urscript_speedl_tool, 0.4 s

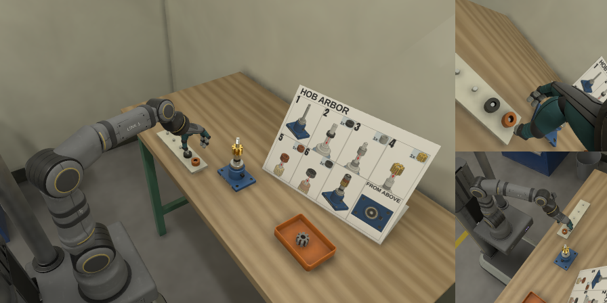R -97 697 835, 0 100 0, 82 0 57, 46, tips 13 10 105, 20 69 105, 6 69 105. Base. Camera 781, 1 65 76, 100 -1 0

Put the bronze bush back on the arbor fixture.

speedl(in_tool([0.002, -0.001, 0.092, 0.00, 0.00, 0.00]), a=5)
rq_move(107)
set_thumb([0.000, 0.000, 0.000])
set_index([0.000, 0.000, 0.000])
set_middle([0.000, 0.000, 0.000])
set_base([0.000, 0.000, 0.000])
